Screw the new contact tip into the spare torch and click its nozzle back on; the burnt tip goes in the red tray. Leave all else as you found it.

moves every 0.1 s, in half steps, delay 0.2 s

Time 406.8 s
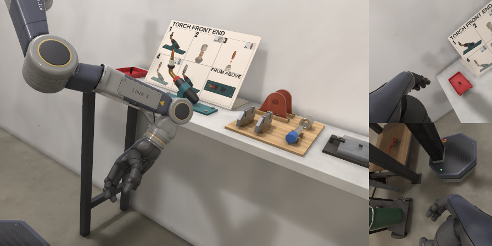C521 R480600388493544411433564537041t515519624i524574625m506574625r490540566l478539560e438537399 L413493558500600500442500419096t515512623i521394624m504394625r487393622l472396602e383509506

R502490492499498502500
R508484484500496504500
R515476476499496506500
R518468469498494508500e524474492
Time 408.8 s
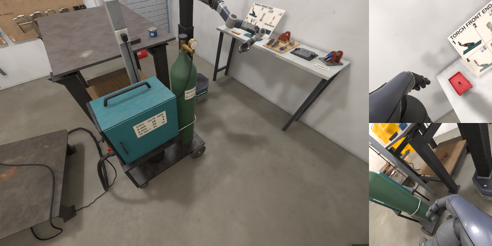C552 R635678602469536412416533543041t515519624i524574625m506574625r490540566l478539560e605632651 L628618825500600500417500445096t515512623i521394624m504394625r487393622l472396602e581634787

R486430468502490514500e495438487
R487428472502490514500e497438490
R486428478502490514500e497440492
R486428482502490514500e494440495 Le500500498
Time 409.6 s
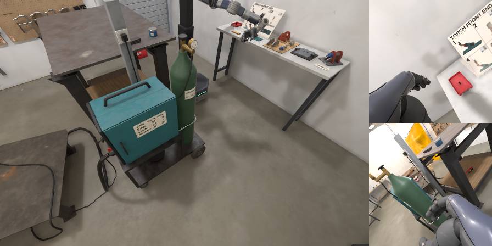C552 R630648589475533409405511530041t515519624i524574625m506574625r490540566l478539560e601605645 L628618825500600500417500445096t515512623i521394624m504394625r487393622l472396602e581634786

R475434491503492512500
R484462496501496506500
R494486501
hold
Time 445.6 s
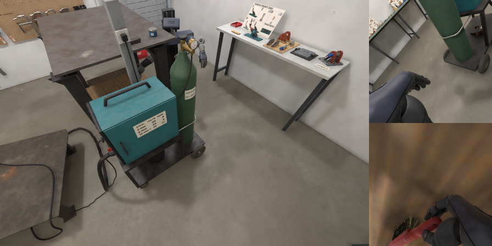C552 R331833650457518589508598484017t516534624i524566626m506566626r490543556l478542551e357767677 L543741651500600500485500599096t515512623i521394624m504394625r487393622l472396602e480730671

Rt500497500i500504500m500504500
Rt500486500i500510500m500510500r500498504l500499502
Ri500507500m500507500l500498505
Rr500498507l500499504
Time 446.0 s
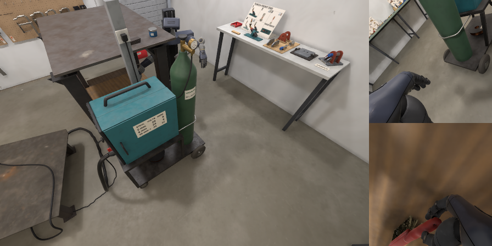C552 R331833650457517589508598484025t515530624i523570626m507570626r490543556l478542551e357767676 L543741651500600500485500599096t515512623i521394624m504394625r487393622l472396602e480731671

Rm500501499
Rr500500504l500500502
Rr500500502
R502498500r500500502
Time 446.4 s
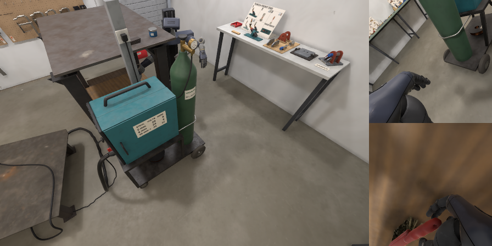C552 R331833650457517589508598484044t515518624i523577626m507577626r490540562l478540556e357767676 L543741651500600500485500599096t515512623i521394624m504394625r487393622l472396602e480731671

R505498494r500500502l500500502
R507498489
R510496481
R511494477l501499501
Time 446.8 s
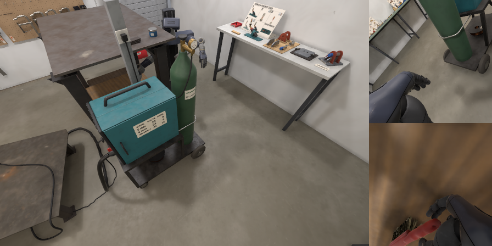C552 R332833649457517589508598484045t515517624i523577626m507577625r490540565l478540558e358767676 L543741651500600500485500599096t515512623i521394624m504394625r487393622l472396602e480731671

R511494475498498500500l501499501e507490471
R513494473498496500500
R517494472498494500500
R521494472498494498500
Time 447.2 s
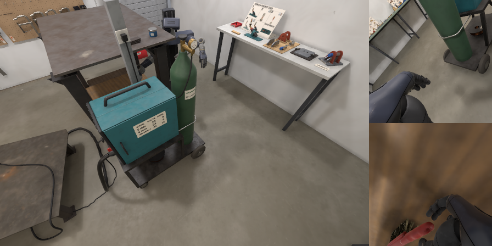C552 R334833644457518588508598484045t515517624i523577626m507577625r490540566l479539559e359766671 L543741651500600500485500599096t515512623i521394624m504394625r487393622l472396602e480731671

R525494475498492498500
R527492479498492500500
R528494485498494500500
R527494491498496500500
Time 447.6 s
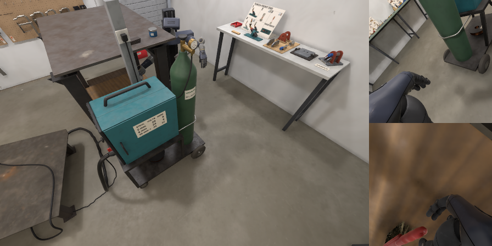C552 R339832637452519586510598484045t515517624i523577626m507577625r490540566l479539559e362765667 L543741651500600500485500599096t515512623i521394624m504394625r487393622l472396602e480731671

R523494495498496500500
R517494496498496498500
R508496499
R504496500500500500500
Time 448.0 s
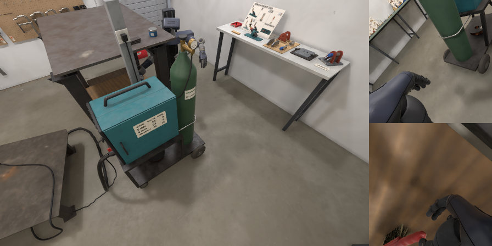C552 R344831635449521583511598482045t515517624i523577626m507577625r490540566l479539559e362766666 L543741651500600500485500599096t515512623i521394624m504394625r487393622l472396602e480731671

hold
R500498502
R500496502
R504486504
R506476505
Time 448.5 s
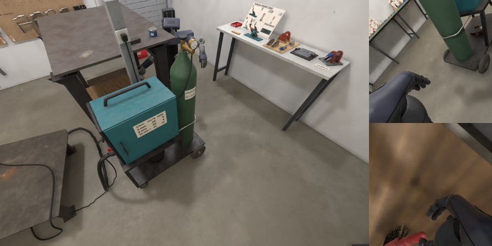C552 R345830635449521583511598482045t515517624i523577626m507577625r490540566l479539559e362766666 L543741651500600500485500599096t515512623i521394624m504394625r487393622l472396602e480731671

R509468507
R511462509
R507460513500494500500
R502460518500486500500
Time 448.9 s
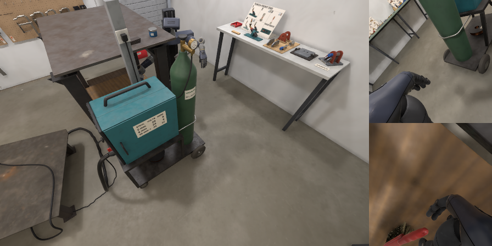C552 R346826636449521583511598482045t515517624i523577626m507577625r490540566l479539559e360765668 L543741651500600500485500599096t515512623i521394624m504394625r487393622l472396602e480731671

R491464525500476500500e472480535
R482470530500470498500e465468538
R480480532500468498500e465462538
R480488530498466498500e470458537
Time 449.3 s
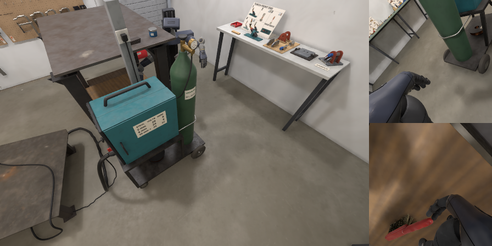C552 R346819639442521579513598483045t515517624i523577626m507577625r490540566l479539559e355762674 L543741651500600500485500599096t515512623i521394624m504394625r487393622l472396602e480731671

R483488528498466500500e472454535
R489488529500468500500e476454529
R495492528500468498500e481456526
R499494524498466498500e485462528
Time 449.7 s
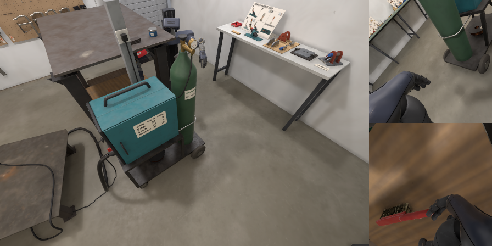C552 R340815645422523559518597487045t515517624i523577626m507577625r490540566l479539559e348752683 L543741651500600500485500599096t515512623i521394624m504394625r487393622l472396602e480731671

R506498521498466498500
R510500517500468498500
R517504514500468498500
R521506510498468498500
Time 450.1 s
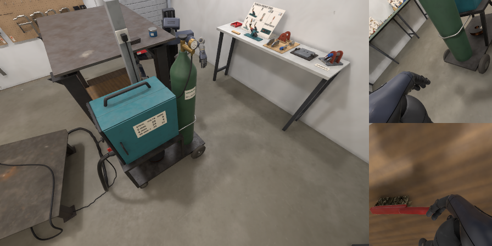C552 R340814649411523540522597491045t515517624i523577626m507577625r490540566l479539559e344744690 L543741651500600500485500599096t515512623i521394624m504394625r487393622l472396602e480731671

R523506509498470500500
R521504508500472500500
R521504506500474498500
R521504506500478498500
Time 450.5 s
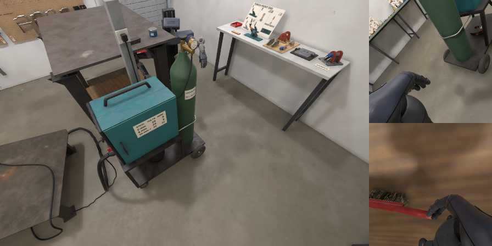C552 R344815651404525514525597497045t515517624i523577626m507577625r490540566l479539559e343742694 L543741651500600500485500599096t515512623i521394624m504394625r487393622l472396602e480731671

R519504506500482500500
R516502504498486500500
R510500501498492500500
hold
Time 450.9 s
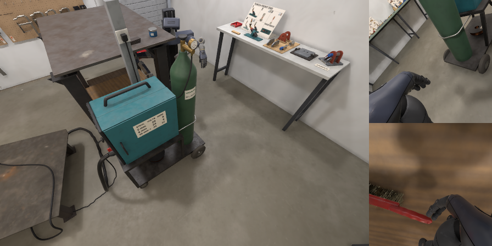C552 R348817652403525497525597502045t515517624i523577626m507577625r490540566l479539559e343741695 L543741651500600500485500599096t515512623i521394624m504394625r487393622l472396602e480731671

hold
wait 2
B500501500
B498506502
B494515506
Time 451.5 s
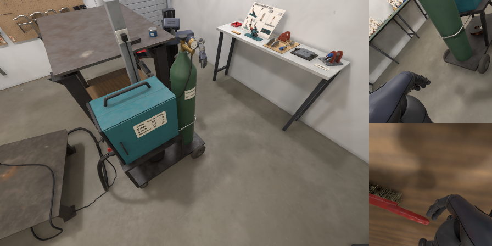C552 R349817651404526494526597502045t515517624i523577626m507577625r490540566l479539559e343741695 L543741651500600500485500599096t515512623i521394624m504394625r487393622l472396602e480731671

R502496502500500500500 B490525511
B486535516
R502496502 B482543519
B479550522
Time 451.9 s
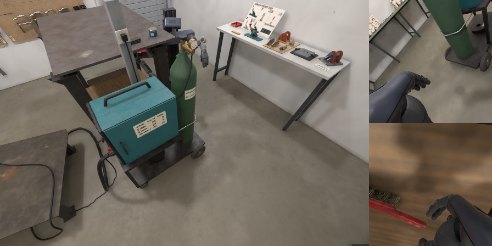C552 R356817653404526492526597503045t515517624i523577626m507577625r490540566l479539559e348741698 L549741657500600500484500599096t515512623i521394624m504394625r487393622l472396602e487731675

B477555524
B475559526
B474560527
B475560527
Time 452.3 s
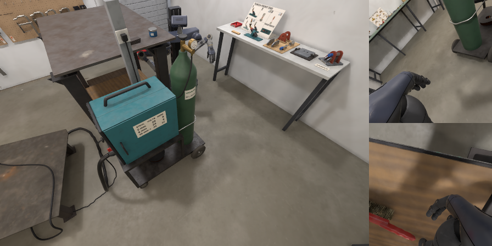C552 R376817661404526487526597504045t515517624i523577626m507577625r490540566l479539559e369741706 L568741675500600500478500598096t515512623i521394624m504394625r487393622l472396602e508731692

B476557525
B478553523
B480548521
B483541518
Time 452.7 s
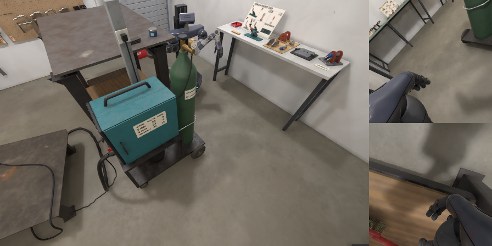C552 R404817673406526479525597506045t515517624i523577626m507577625r490540566l479539559e393741717 L595741703500600500470500595096t515512623i521394624m504394625r487393622l472396602e533731716

B487532515
B491522510
B496511505
hold
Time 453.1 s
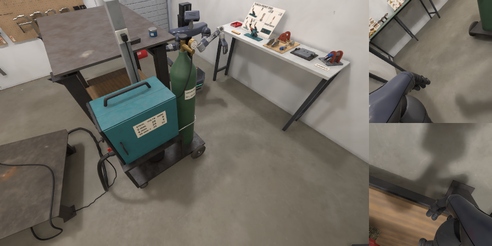C552 R425816685407526473525597508045t515517624i523577626m507577625r490540566l479539559e409741727 L614741728500600500464500593096t515512623i521394624m504394625r487393622l472396602e549731733

hold
hold
hold
hold
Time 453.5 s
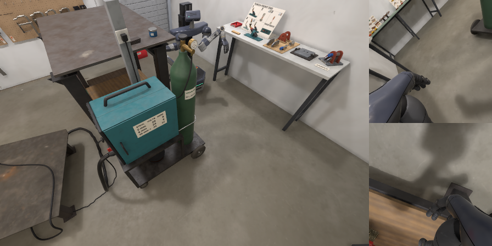C552 R428817686408526472525597508045t515517624i523577626m507577625r490540566l479539559e412741728 L616741730500600500463500593096t515512623i521394624m504394625r487393622l472396602e551731735

hold
hold
B502500500
B507500500
B515500501
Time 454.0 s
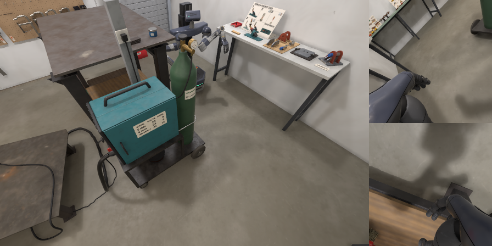C552 R428817687408526472525597508045t515517624i523577626m507577625r490540566l479539559e411741728 L616741731500600500463500593096t515512623i521394624m504394625r487393622l472396602e551731735

B523501501
B531501501
B538501501
B545501502
